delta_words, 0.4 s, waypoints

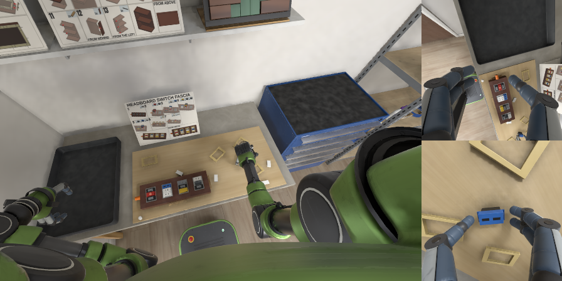R 188 961 449, -1 100 -1, -36 -1 -93, 62, tips 0 -40 146, 12 39 147, -12 40 146. L -523 629 115, -19 97 16, 9 -14 99, 59, tips 0 39 145, 12 -38 147, -12 -38 146. Base. Head -14 59. Camera 1010, 0 86 51, 100 0 0

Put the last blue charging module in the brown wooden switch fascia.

R down 1 tipaway 1 close 20t500510500i500491500m500491500 L right 0 cw 1t500500500i500500500m500500500 B500500500 E501500
